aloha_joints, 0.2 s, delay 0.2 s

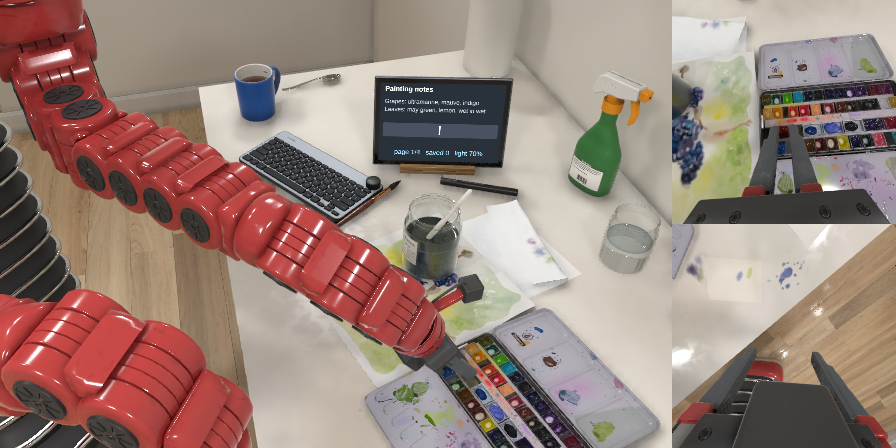R joints 35 32 -23 5 5 -38 12, 693 -181 837, 0 0 -100, 0 -100 0, 80. L joints -30 32 13 -2 -33 -24 -111, 786 189 777, 28 47 -84, 85 -52 0, 14. Torso joints 501. Camera 931 -345 1528, -40 62 -68, 85 52 -2
[-0.527, 0.558, 0.223, -0.037, -0.580, -0.425, -1.938, 0.18, 0.613, 0.562, -0.393, 0.088, 0.088, -0.667, 0.208, 1.00, 0.501]

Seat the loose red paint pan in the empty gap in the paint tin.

[-0.554, 0.545, 0.232, -0.023, -0.594, -0.430, -1.926, 0.00, 0.615, 0.561, -0.395, 0.089, 0.087, -0.668, 0.209, 1.00, 0.501]
